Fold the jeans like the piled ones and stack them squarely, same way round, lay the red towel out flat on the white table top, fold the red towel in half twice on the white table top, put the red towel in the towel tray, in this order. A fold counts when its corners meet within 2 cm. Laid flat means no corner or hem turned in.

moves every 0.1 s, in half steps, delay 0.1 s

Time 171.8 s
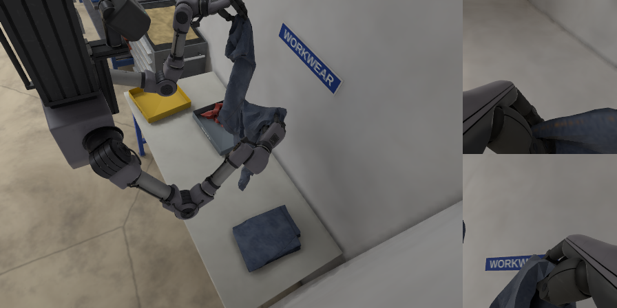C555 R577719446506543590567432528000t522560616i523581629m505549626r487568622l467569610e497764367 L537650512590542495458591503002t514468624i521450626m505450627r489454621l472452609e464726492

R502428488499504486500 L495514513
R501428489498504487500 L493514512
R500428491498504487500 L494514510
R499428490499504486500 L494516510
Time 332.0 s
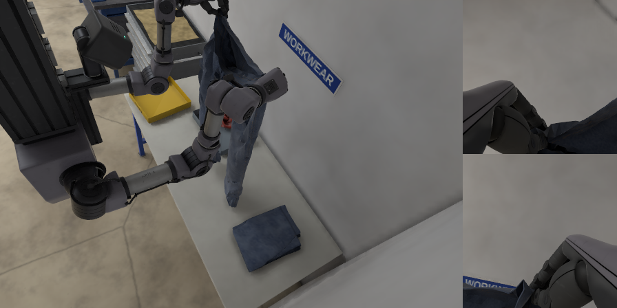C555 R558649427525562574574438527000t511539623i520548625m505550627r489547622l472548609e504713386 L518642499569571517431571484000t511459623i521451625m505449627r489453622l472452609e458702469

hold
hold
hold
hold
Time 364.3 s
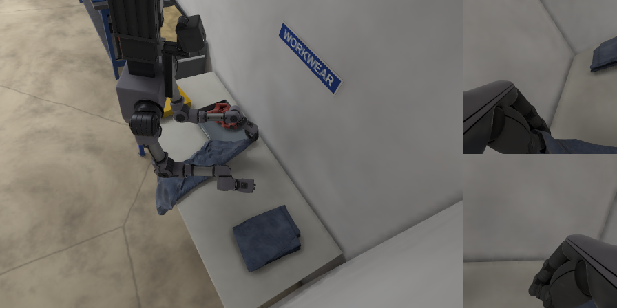C555 R585859450533584543594468488000t511548621i520543622m505552626r489551622l471552609e466828447 L592861528528595487414531541000t511458623i521451625m505448627r489453622l472452609e479824540

L492552496504500504500
L490554494502498504500
L488554493502498504500
L490552492502498504500
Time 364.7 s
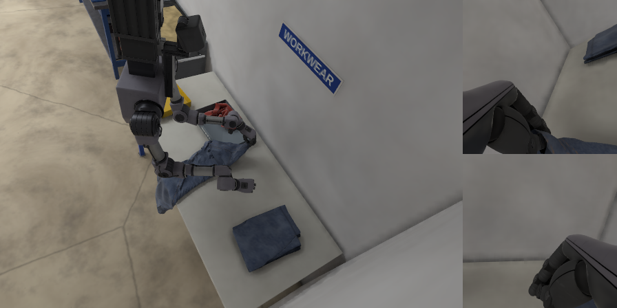C555 R585859450534584543594468488000t511548621i520543622m505552626r489551622l471552609e466828447 L591871527525596489413528541000t511458623i521451625m505448627r489453622l472452609e478824540

L490552494504498506500
L490552494
L492544494502500504500
L496526498
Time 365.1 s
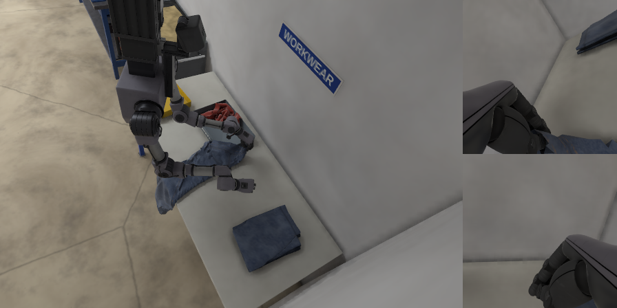C555 R585859450534584543594468488000t511548621i520543622m505552626r489551622l471552609e466828447 L588883526522597491412524540000t511458623i521451625m505448627r489453622l472452609e479824539

L500508500
hold
hold
hold
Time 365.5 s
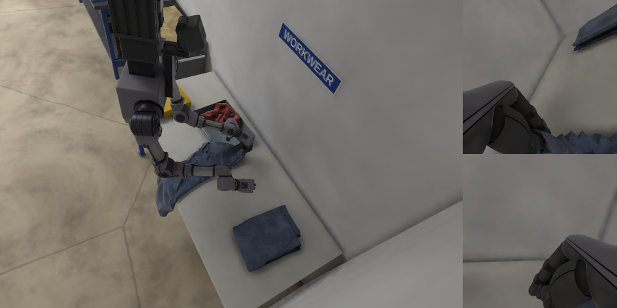C555 R585859450534584543594468488000t511548621i520543622m505552626r489551622l471552609e466828447 L588886525521597491411523540000t511458623i521451625m505448627r489453622l472452609e479824539

hold
hold
L498500500
hold
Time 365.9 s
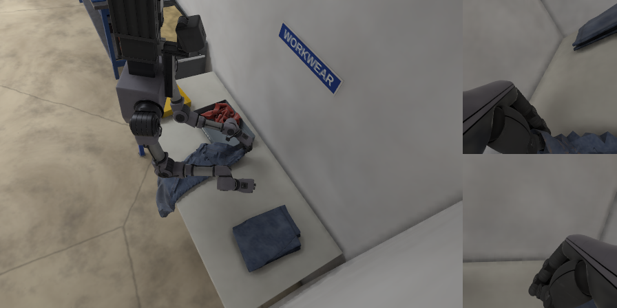C555 R585859450534584543594468488000t511548621i520543622m505552626r489551622l471552609e466828447 L588886525521597491411523540000t511458623i521451625m505448627r489453622l472452609e479824539

hold
L500498502
hold
hold
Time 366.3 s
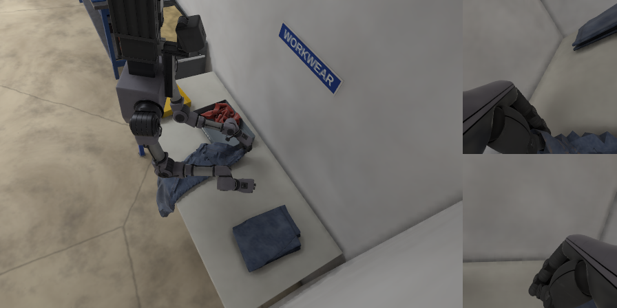C555 R585859450534584543594468488000t511548621i520543622m505552626r489551622l471552609e466828447 L587886525521597491411523540000t511458623i521451625m505448627r489453622l472452609e479824539

hold
Lt507476488i499513494m500507495r500495501l499495502
Lt505502499i501491501m500489499r498479502l496480503
Lt504527502i503469501m500470501r497471501l494470501
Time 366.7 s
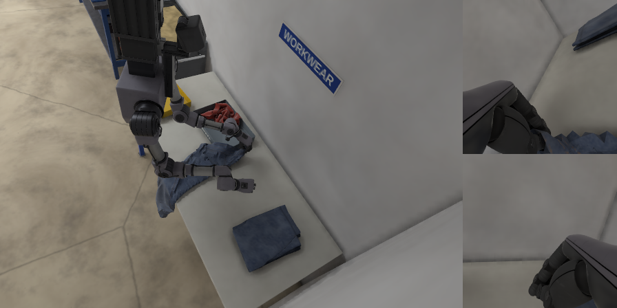C555 R585859450534584543594468488000t511548621i520543622m505552626r489551622l471552609e466828447 L587886526521597491411523540000t511458623i521451625m505447627r489450623l471448610e479824539

Lt504535502i503468501m500469499r497472499l494471499
Lt502531501i502478499r499484498l496482498
Lt501514499i501488498r499490498l498491498
Lt500503499i501494499
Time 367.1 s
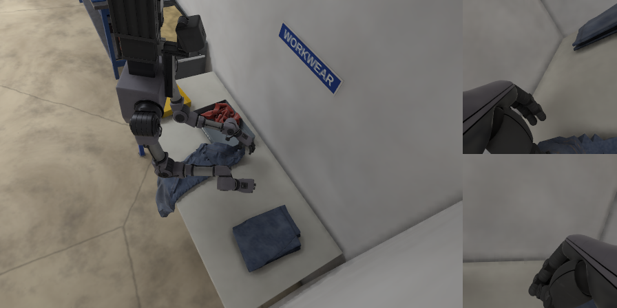C555 R585859450534584543594468488000t511548621i520543622m505552626r489551622l471552609e466828447 L587886526521597491411523540055t515489625i523420626m505417626r486420623l464417610e479824539

hold
hold
Lr500499500
hold
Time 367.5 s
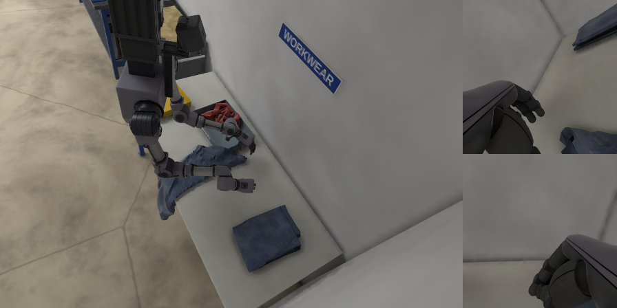C555 R585859450534584543594468488000t511548621i520543622m505552626r489551622l471552609e466828447 L587886526521597491411523540062t515492624i524414625m505414625r486415621l464414609e479824539

hold
hold
hold
hold
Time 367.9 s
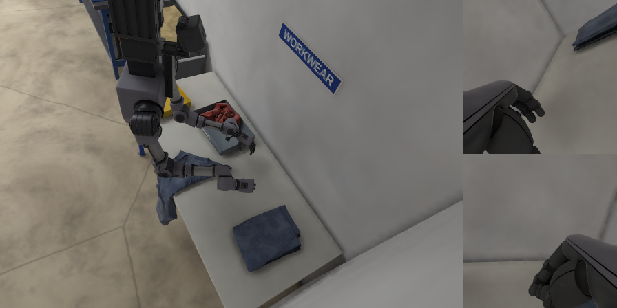C555 R585859450534584543594468488000t511548621i520543622m505552626r489551622l471552609e466828447 L587886526521597491411523540062t515492624i524414625m505414625r486414621l464414609e479824539

hold
hold
hold
Rt507519490i499493496m500493495r500503500l499503501 L494474510500500502500
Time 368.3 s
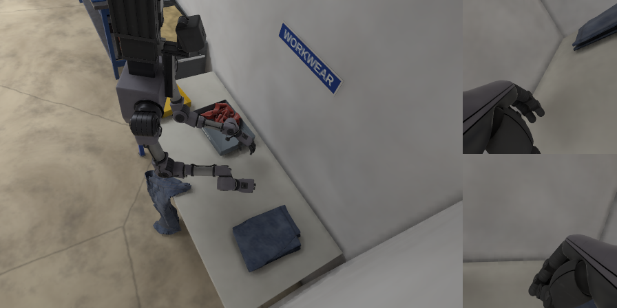C555 R585859450534584543594468488000t511548621i520543622m505552626r489551622l471552609e466828447 L587886526521597491411523540062t515492624i524414625m505414625r486414621l464414609e479824539

Rt503495501i501514504m500512501r499514502l497515502 L489450521500502504500
Rt498464505i503536505m500534501r497533502l493534500 L487438527502504506500
Rt500456505i504547503m500537501r497534500l492537497 L487440527502504506500
Rt503457502i503535500m500526499 L487438527502504506500
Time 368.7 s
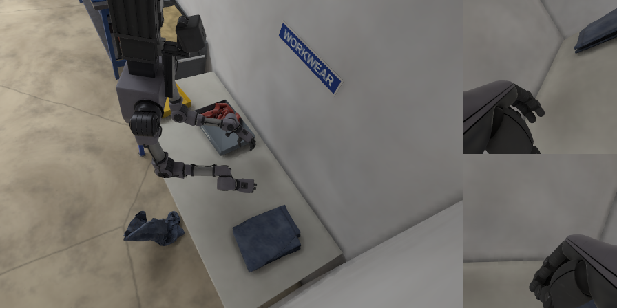C555 R585859450533584543594468488005t512541623i521557626m505565627r488567624l467569612e466828447 L585878529519598492411521542062t515492624i524414625m505414625r486414621l464414609e476825541

Ri502520498m500515498r499512498 L483440529502504506500
Rr499509499l499503499 L471456531
Rt501496499 L458472536502502504500
L446486536502504506500
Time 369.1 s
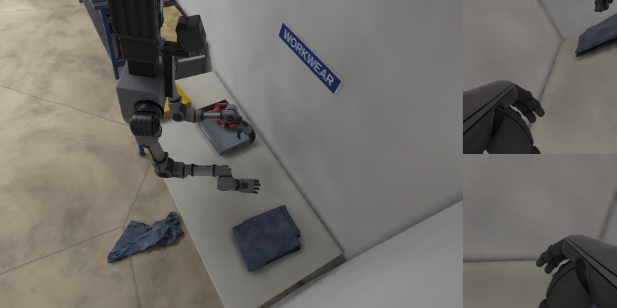C555 R585859450534584543594468488081t515499625i525595626m505595626r485593622l462594607e466828447 L582866535516598493412517544062t515492624i524414625m505414625r486414621l464414609e474826543

L444488537
L443488535500502504500
L443490535500502504500
L446490536502504504500
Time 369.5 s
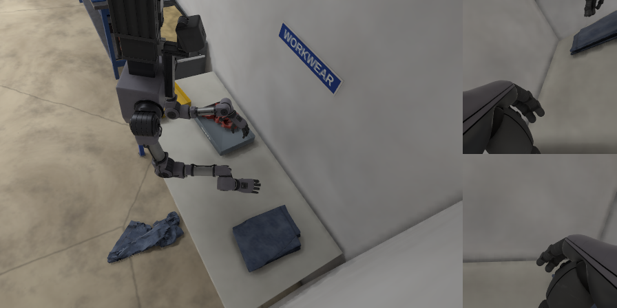C555 R585859450533584543594468488083t515498624i525596626m505596625r485596622l462595607e466828447 L570863543513599494412514546062t515492624i524414625m505414625r486414621l464414609e464829549

L446490536502504504500
L446490536502502506500
L442490537502502506500
L442488537
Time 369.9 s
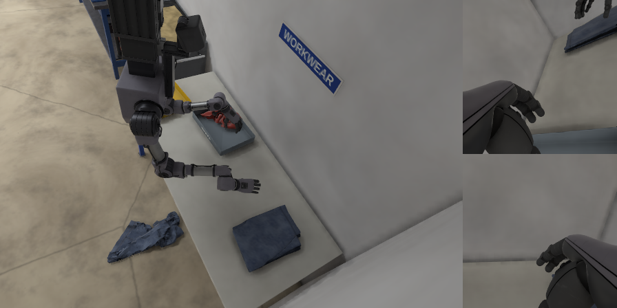C555 R585859450533584543594468488083t515498624i525596626m505596625r485596622l462595607e466828447 L558860551510599495413511548062t515492624i524414625m505414625r486414621l464414609e455830558

L442488537500502504500
L441496533500504504500
L439502529
L437504527500504502500
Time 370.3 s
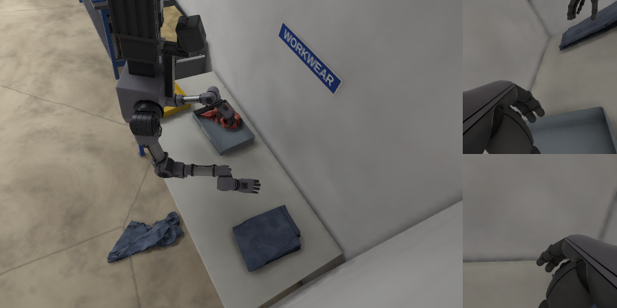C555 R585859450533584543594468488083t515498624i525596626m505596625r485596622l462595607e466828447 L546858558508600496414509549062t515492624i524414625m505414625r486414621l464414609e443828571

L435506525502504502500
L435506525502504502500
L437504523500504502500
L437504527500504502500
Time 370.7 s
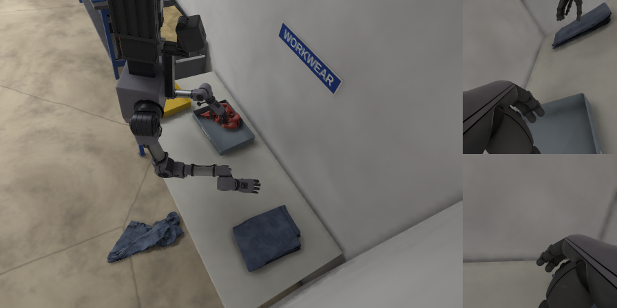C555 R585859450533584543594468488083t515498624i525596626m505596625r485596622l462595607e466828447 L533859563507600497415507552062t515492624i524414625m505414625r486414621l464414609e430822584

L437504527500504502500
L437504525500504502500
L439504523500504502500
L463504516
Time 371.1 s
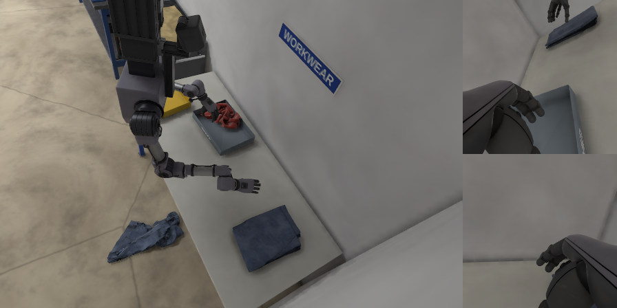C555 R585859450533584543594468488083t515498624i525596626m505596625r485596622l462595607e466828447 L519860569505600497416506554062t515492624i524414625m505414625r486414621l464414609e418809600

L486502505
hold
hold
hold
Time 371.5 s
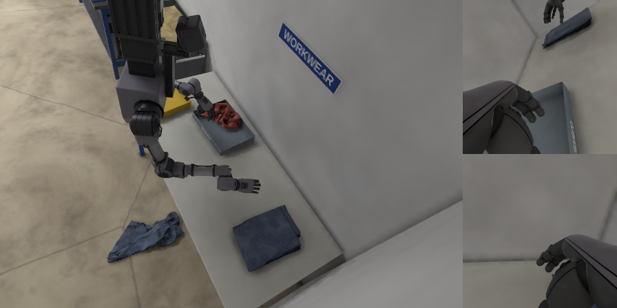C555 R585859449534584543594468488083t515498624i525596626m505596625r485596622l462595607e466828447 L514861571505600497417506555062t515492624i524414625m505414625r486414621l464414609e415802606

hold
R498500500
hold
hold
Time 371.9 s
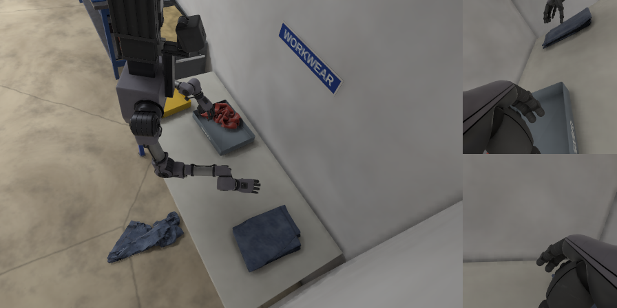C555 R585859450534584543594468488083t515498624i525596626m505596625r485596622l462595607e466828447 L514861571505600497417505555062t515492624i524414625m505414625r486414621l464414609e415803606

R500500500
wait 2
B498499501
B494497503
B488493507
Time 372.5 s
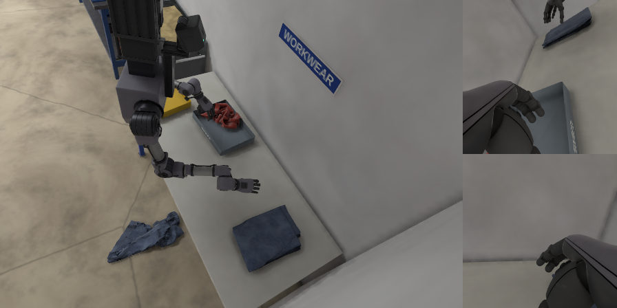C555 R585859450534584543594468488083t515498624i525596626m505596625r485596622l462595607e466828447 L514860571505600497417506555062t515492624i524414625m505414625r486414621l464414609e415803606

B482489511
B475484515
B469480519
R496502498 B464477522
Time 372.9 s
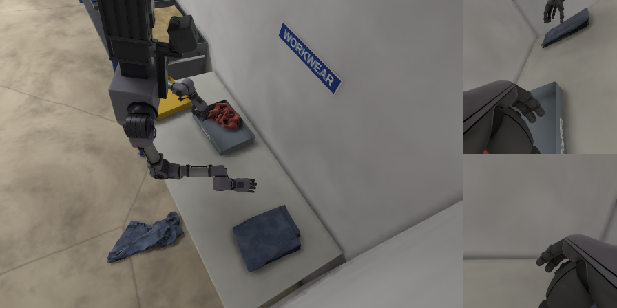C555 R578859450532584544594468492083t515498624i525596626m505596625r485596622l462595607e460828444 L503860569505600497415505552062t515492624i524414625m505414625r486414621l464414609e405803602

B459473525
B454470528
B450467531
B446465533
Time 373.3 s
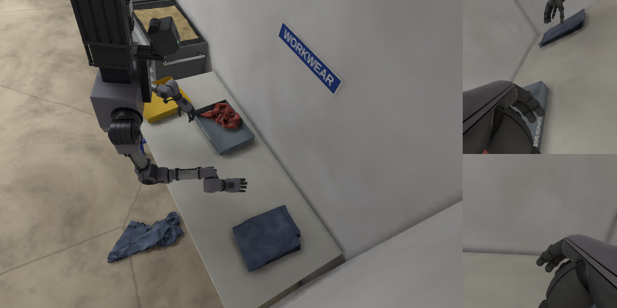C555 R563860450528584546595468499083t515498624i525596626m505596625r485596622l462595607e447828435 L480861562505600498411506546062t515492624i524414625m505414625r486414621l464414609e381803589

B443462535
B441460536
B440460537
B439460538
